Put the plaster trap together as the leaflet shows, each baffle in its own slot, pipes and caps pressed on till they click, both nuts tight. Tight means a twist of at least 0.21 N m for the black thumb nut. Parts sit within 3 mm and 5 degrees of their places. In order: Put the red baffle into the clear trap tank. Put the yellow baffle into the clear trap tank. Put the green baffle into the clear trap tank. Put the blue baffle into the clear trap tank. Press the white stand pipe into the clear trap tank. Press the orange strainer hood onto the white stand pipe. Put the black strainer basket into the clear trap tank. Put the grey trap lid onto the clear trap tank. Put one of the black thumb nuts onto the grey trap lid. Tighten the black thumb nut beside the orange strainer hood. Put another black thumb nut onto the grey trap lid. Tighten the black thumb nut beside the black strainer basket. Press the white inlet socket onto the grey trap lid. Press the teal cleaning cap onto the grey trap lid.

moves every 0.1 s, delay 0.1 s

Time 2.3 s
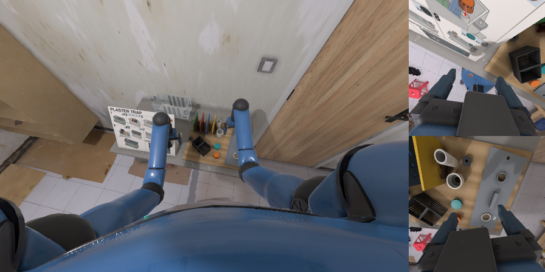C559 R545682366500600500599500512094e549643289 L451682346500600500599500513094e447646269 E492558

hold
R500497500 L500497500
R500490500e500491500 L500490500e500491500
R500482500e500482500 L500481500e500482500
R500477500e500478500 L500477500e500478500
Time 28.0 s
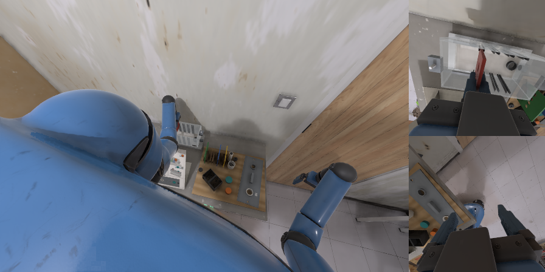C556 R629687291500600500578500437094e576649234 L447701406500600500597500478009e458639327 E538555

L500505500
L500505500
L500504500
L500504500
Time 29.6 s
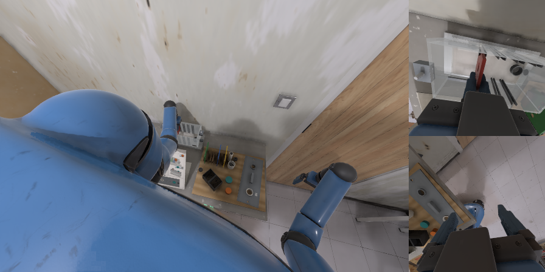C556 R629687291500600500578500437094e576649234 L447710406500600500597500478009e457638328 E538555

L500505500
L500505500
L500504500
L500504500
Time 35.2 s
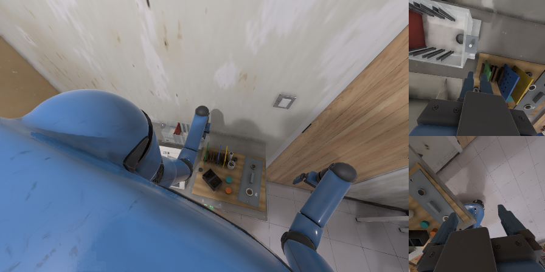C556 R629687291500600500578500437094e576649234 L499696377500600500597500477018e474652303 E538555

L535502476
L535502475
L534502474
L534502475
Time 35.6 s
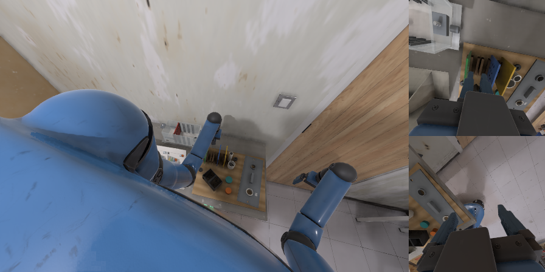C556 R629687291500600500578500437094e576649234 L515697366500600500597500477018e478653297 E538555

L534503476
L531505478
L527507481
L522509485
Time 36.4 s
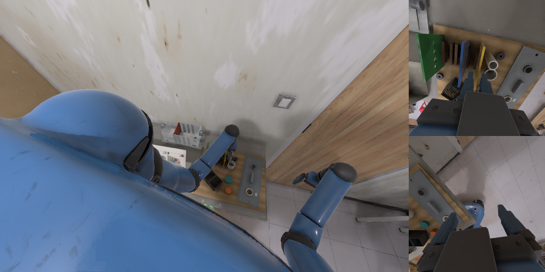C556 R629687291500600500578500437094e576649234 L535704351500600500597500477018e483654292 E538555

L501503499
hold
L500500500
hold
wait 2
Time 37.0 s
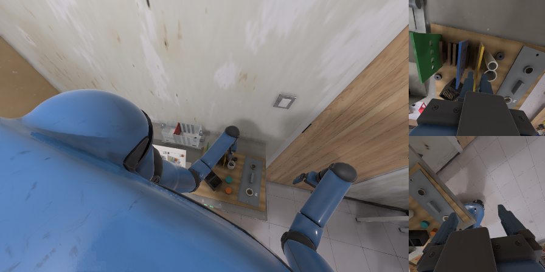C556 R629687291500600500578500437094e576649234 L536705351500600500597500477018e483654292 E538555

hold
L500501500
L500503500
L500504500
L500505500
L500505500
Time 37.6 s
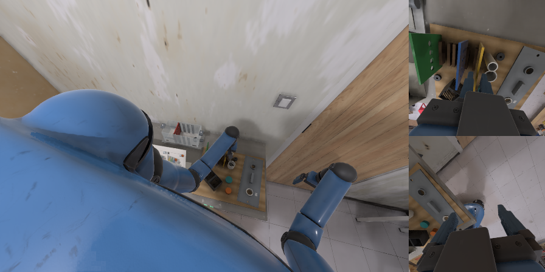C556 R629687291500600500578500437094e576649234 L536706351500600500597500477018e483654292 E538555

L500505500
L500505500
L499505500
L499506500
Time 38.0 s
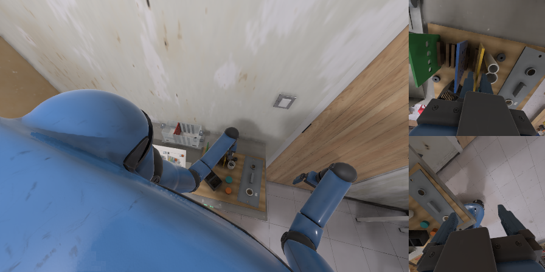C556 R629687291500600500578500437094e576649234 L536709351500600500597500477018e483654292 E538555

L500506500
L500505500
L500505500
L500505500
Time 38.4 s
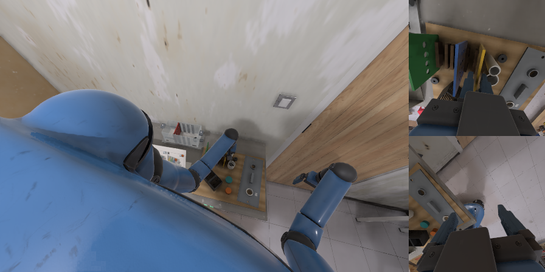C556 R629687291500600500578500437094e576649234 L536711352500600500597500477018e483654292 E538555

L500505500
L500505500
L500505500
L500505500
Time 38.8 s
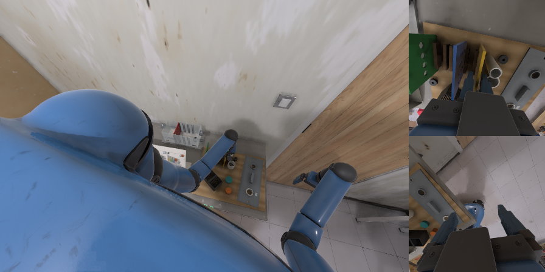C556 R629687291500600500578500437094e576649234 L536714352500600499597500477018e483654292 E538555

L500505500
L500505500
L500505500
L500504500
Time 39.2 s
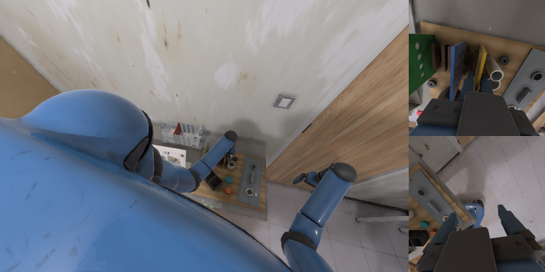C556 R629687291500600500578500437094e576649234 L536716352500600499597500477018e483654292 E538555

hold
hold
L500500500501501499482
hold
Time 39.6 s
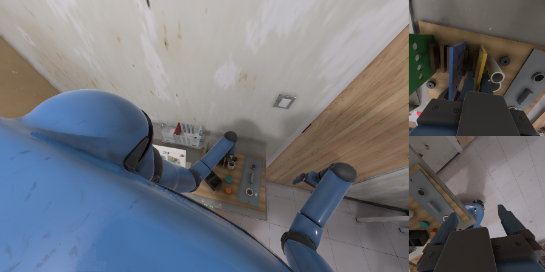C556 R629687291500600500578500437094e576649234 L536717352500600499597500477018e483654292 E538555

L500500499500500500500
hold
hold
hold
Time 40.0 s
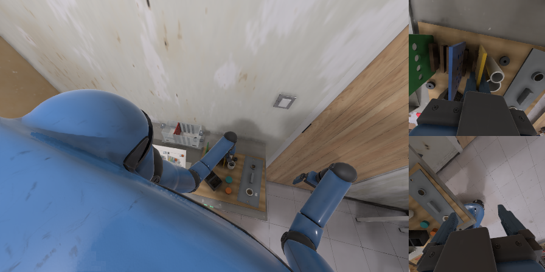C556 R629687291500600500578500437094e576649234 L536717352501600500597499476009e483654292 E538555

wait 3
L500498500
L500495500
L500492500
L500488500
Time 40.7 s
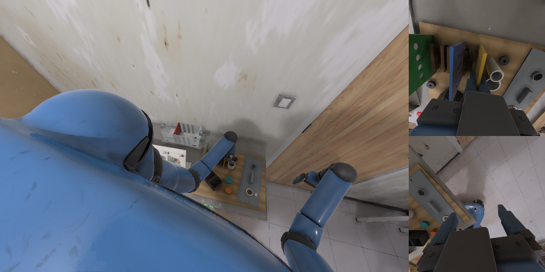C556 R629687291500600500578500437094e576649234 L536716352501600500597499476009e483654292 E538555

L499483500
L499480500
L500479501
L501477505
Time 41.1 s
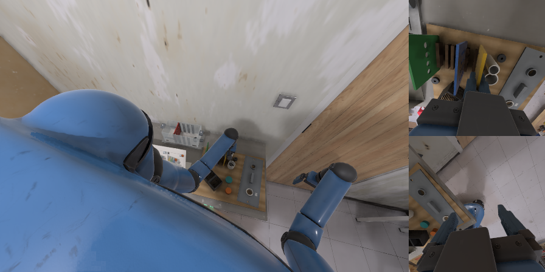C556 R629687291500600500578500437094e576649234 L536709352501600500597499476009e482654292 E538555

L501476509
L502474514
L502473519501500500500
L502472523
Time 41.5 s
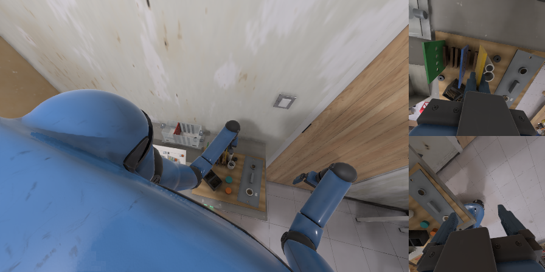C556 R629687291500600500578500437094e576649234 L537698357501600500597499476009e485653295 E538555

L503471524501500500500
L502471524502500500500
L498473524
L493478523
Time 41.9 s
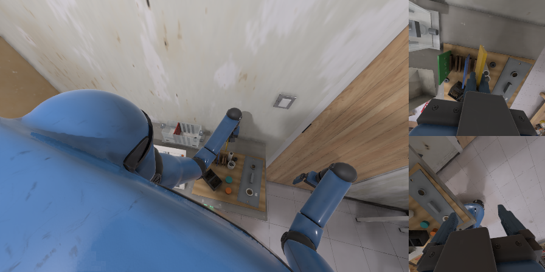C556 R629687291500600500578500437094e576649234 L537685367501600503597500476009e490649304 E538555

L486484522
L479489520
L473493519
L469495519499500500500
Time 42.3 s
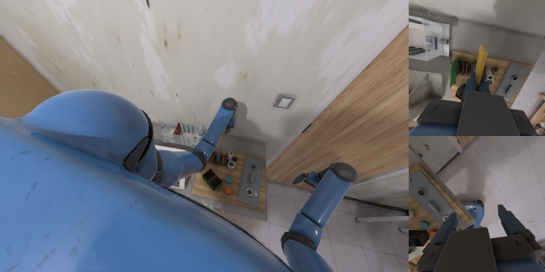C556 R629687291500600500578500437094e576649234 L530679377501600502597500476009e490645311 E538555

L467497519
L466498518
L466498516499499501500
L466498514
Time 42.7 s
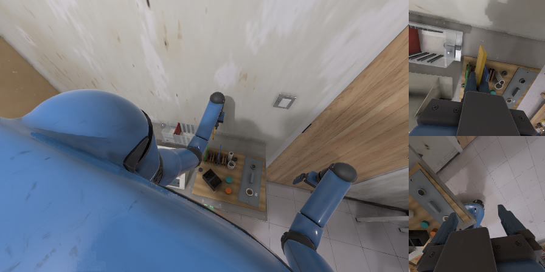C556 R629687291500600500578500437094e576649234 L514678386501600501597499477009e484644316 E538555

L465499512
L464499511
L463499510
L463500509
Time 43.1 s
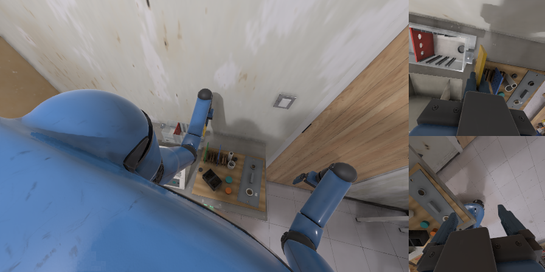C556 R629687291500600500578500437094e576649234 L497677392501600500597499477009e477644318 E538555

L463501509
L463501509
L464500510
L463499510
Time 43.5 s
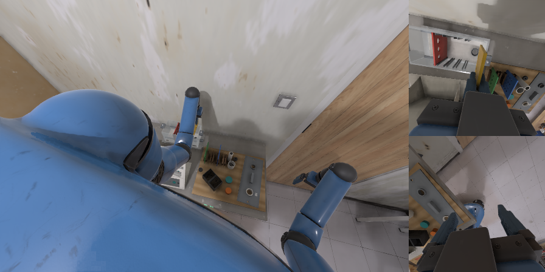C556 R629687291500600500578500437094e576649234 L483678396501600500597499477009e473644319 E538555

L463499510
L465501509
L467502509
L472503507
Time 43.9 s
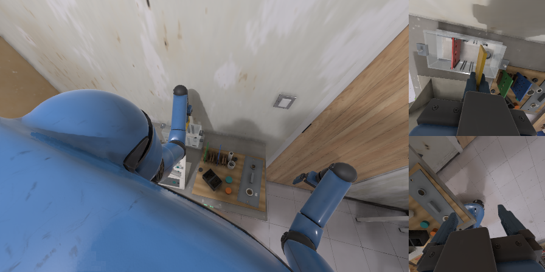C556 R629687291500600500578500437094e576649234 L467678400501600500597499477009e466642323 E538555

L478505505
L484507504
L489508503
L492506502
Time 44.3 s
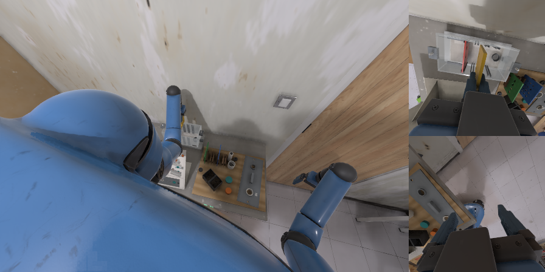C556 R629687291500600500578500437094e576649234 L458682403500600500597500477009e462641324 E538555

L495504501
L497501500
L499500500
hold
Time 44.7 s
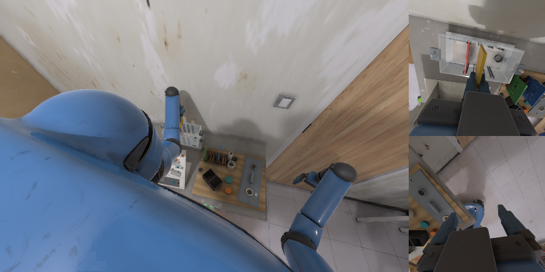C556 R629687291500600500578500437094e576649234 L456683403500600500597500477009e461641324 E538555

L500499500500501500500
hold
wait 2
L500500499
L500501499
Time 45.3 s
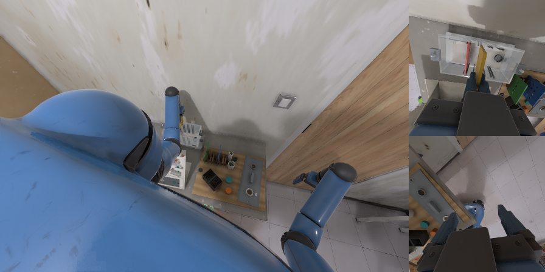C556 R629687291500600500578500437094e576649234 L456683403500600500597500476009e461641324 E538555

L500502499500499500500
L499504498
L499505499
L500505499
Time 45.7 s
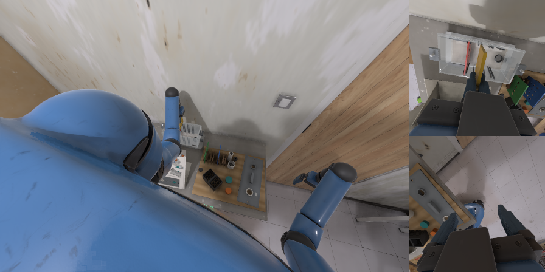C556 R629687291500600500578500437094e576649234 L456684403500600500597500477009e461641324 E538555

L500504499
L500504499
L499505500
L500505500
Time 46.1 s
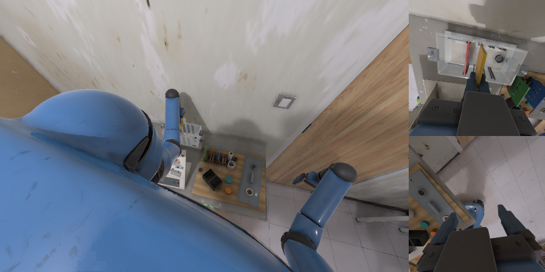C556 R629687291500600500578500437094e576649234 L456687403500600500597500477009e461642323 E538555

L500505500
L500505499
L500505499
L500504500
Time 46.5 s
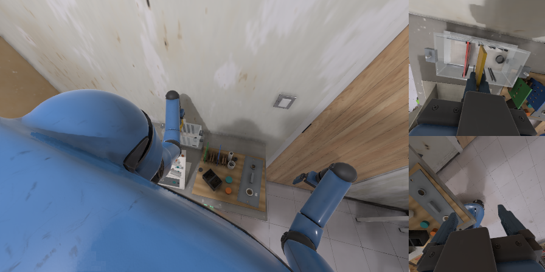C556 R629687291500600500578500437094e576649234 L456690403500600500597500477009e461642323 E538555

L500504500
L500504500
L500505499
L500505500
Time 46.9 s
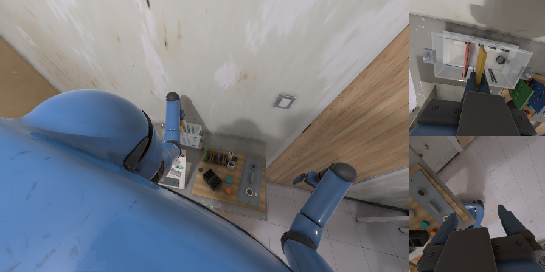C556 R629687291500600500578500437094e576649234 L456692403500600500597500477009e461642323 E538555

L500505500
L500505500
L500505499
L500505500
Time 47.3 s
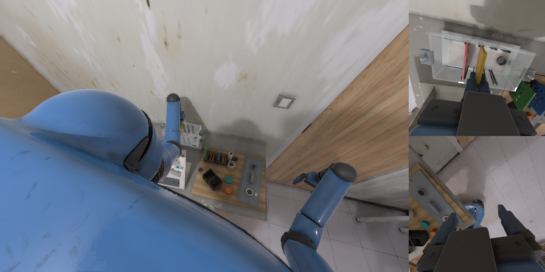C556 R629687291500600500578500437094e576649234 L456695403500600500597500477009e461642323 E538555

L500504500
L500504500
L500505499
L500505500
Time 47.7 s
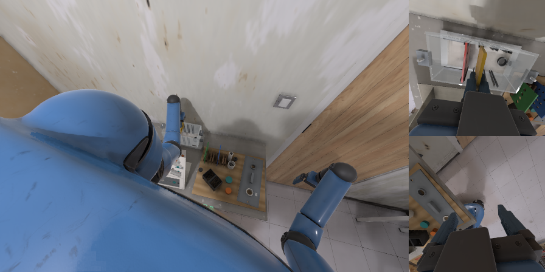C556 R629687291500600500578500437094e576649234 L456697403500600500597500477009e461642322 E538555

L500504500
L500504500
L500504499
L500504499
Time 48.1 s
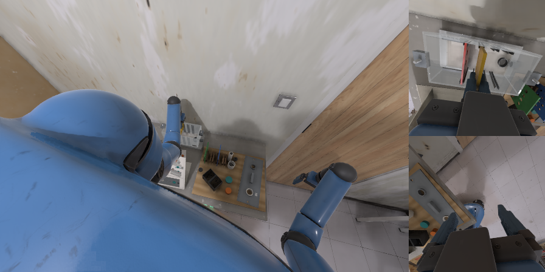C556 R629687291500600500578500437094e576649234 L456699403500600500597500477009e461643322 E538555

L500505500
L500505500
L500505500
L500505500
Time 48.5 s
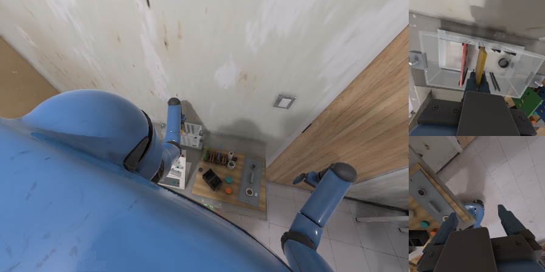C556 R629687291500600500578500437094e576649234 L456701403500600500597500477009e461643322 E538555

L500504500
L500504499
L500505499
L500505499
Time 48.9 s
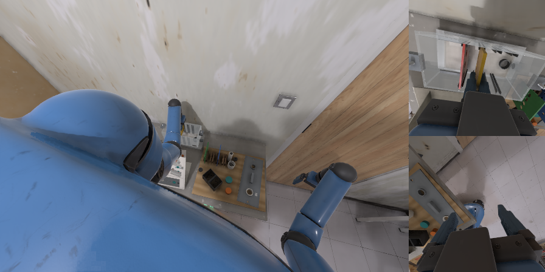C556 R629687291500600500578500437094e576649234 L456704403500600500597500477009e461643322 E538555

L500504500
L500504500
L500505500
L500505500
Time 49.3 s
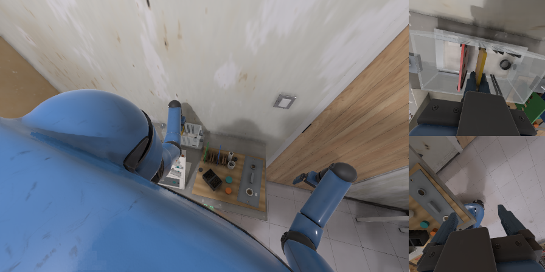C556 R629687291500600500578500437094e576649234 L456706403500600500597500477009e461643322 E538555

L500505500
L500505500
L500504499
L500504499
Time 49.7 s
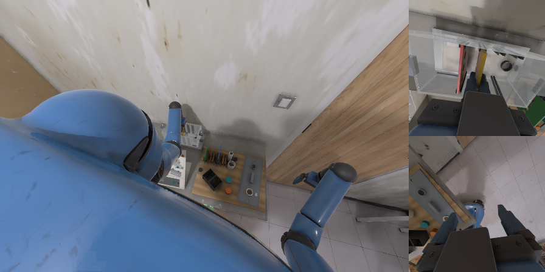C556 R629687291500600500578500437094e576649234 L456709403500600500597500477009e461642323 E538555

L500505500
L500505500
L500505500
L500505500
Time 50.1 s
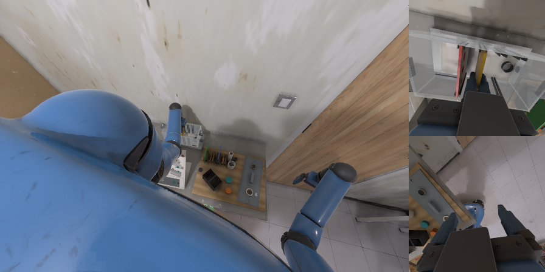C556 R629687291500600500578500437094e576649234 L456711403500600500597500477009e461642323 E538555

L500504500
L500504499
L500505499
L500505499
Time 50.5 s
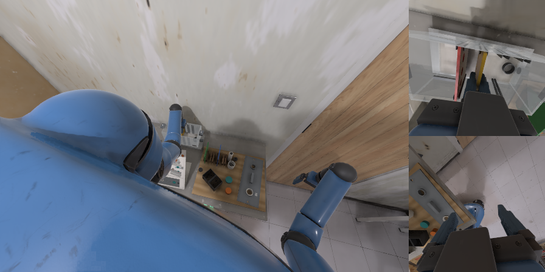C556 R629687291500600500578500437094e576649234 L456714403500600500597500477009e461642323 E538555

L500504500
L500504500
L500505499
L500505500
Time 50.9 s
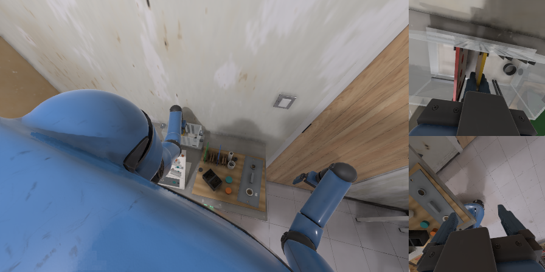C556 R629687291500600500578500437094e576649234 L456716403500600500597500477009e461642324 E538555

L500503500
L500504500
hold
L500500500
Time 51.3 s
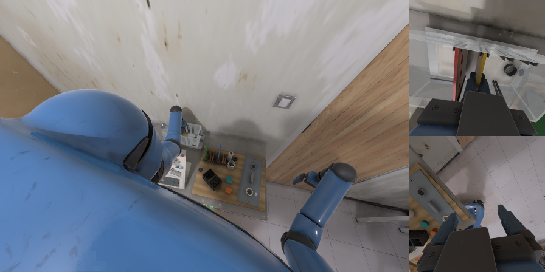C556 R629687291500600500578500437094e576649235 L456717403500600500597500477009e461641325 E538555

hold
hold
hold
hold
